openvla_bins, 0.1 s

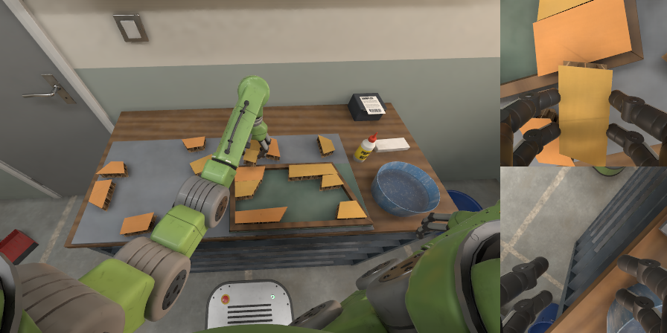R 517 206 576, 0 56 83, -69 -60 40, 64, tips 18 -40 147, 18 40 147, -18 40 147, -18 -40 146. L 9 -59 763, 1 55 84, -97 -21 14, 43, tips 18 30 146, 18 -29 147, -18 -30 146, -18 31 146. Base. Head -3 56. Camera 703, 0 -55 -83

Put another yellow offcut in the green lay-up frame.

128 128 128 128 128 128 129 128 128 128 128 128 128 128 128 128 128 128 128 127 145 116 128 147 157 57 128 128 128 128 128 128 128 128 128 128 128 128 128 128 128 128 128
